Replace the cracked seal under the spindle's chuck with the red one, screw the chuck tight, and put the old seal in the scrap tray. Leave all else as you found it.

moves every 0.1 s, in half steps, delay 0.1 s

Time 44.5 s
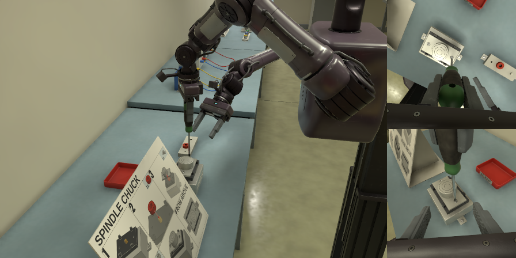C527 R505646527449561440424500565070e601589613 L494626517500600500488500599032e526523453

L500498498500540500500
L500498496500538500500
L502498498502536500500
L502498498502536500500e498504504
L502498498500538500500
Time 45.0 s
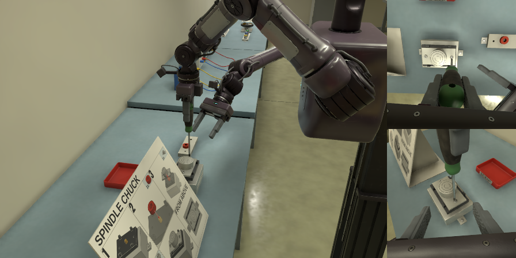C527 R505646527449561440424500565070e601589613 L494626518500600500531500595032e529521454

L500498498500538500500e495506506
L500498498500536500500
L502498496500536500500
L502498496500538500500e500504504
L504498498500540500500e492510501
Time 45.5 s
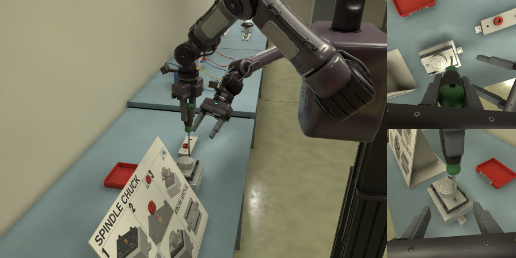C527 R505646527449561440424500565070e601588613 L494626518500600500563500578032e529521455

L502498500500564500500e492510503
L502498500500596500500e498506504
L504498498500610500500e498506504
L504498498500614500500e498504504
L504498498500616500500e498504504
